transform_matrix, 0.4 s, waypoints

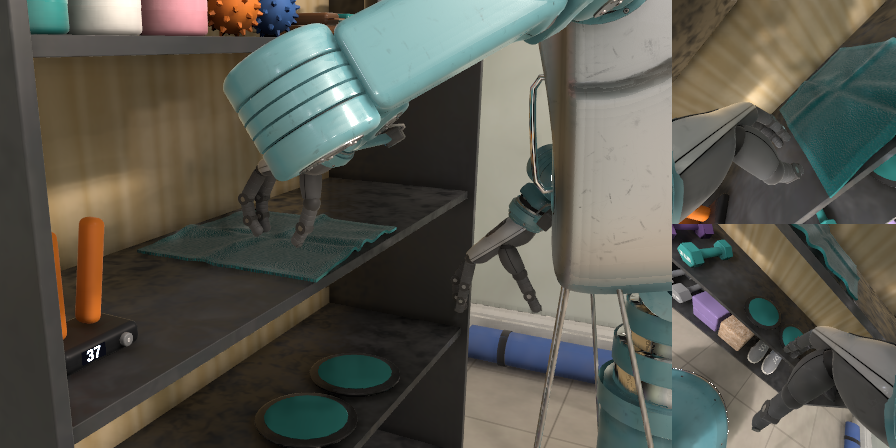R 252 -88 608, -17 0 -99, 99 0 -17, 96, tips 15 -12 123, 21 106 124, 4 106 125. L 476 176 762, 18 -1 -98, -98 4 -18, 40, tips 15 -20 124, 21 -74 125, 4 -75 125. Camera 0 922 1001, 45 -86 -25, -88 -47 0
right matrix: 0.001 0.986 -0.168 0.252 1.000 -0.001 0.001 -0.088 0.001 -0.168 -0.986 0.608; gripper: 0.096; thumb: 0.015 -0.012 0.123; index: 0.021 0.106 0.124; middle: 0.004 0.106 0.125
left matrix: -0.038 -0.984 0.177 0.476 -0.999 0.037 -0.009 0.176 0.003 -0.177 -0.984 0.762; gripper: 0.040; thumb: 0.015 -0.020 0.124; index: 0.021 -0.074 0.125; middle: 0.004 -0.075 0.125

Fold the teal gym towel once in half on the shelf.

right matrix: 0.001 0.986 -0.168 0.252 1.000 -0.001 0.000 -0.088 0.000 -0.168 -0.986 0.608
left matrix: 0.030 -0.999 0.031 0.440 -1.000 -0.030 0.002 0.154 -0.002 -0.031 -1.000 0.732; middle: 0.004 -0.075 0.126
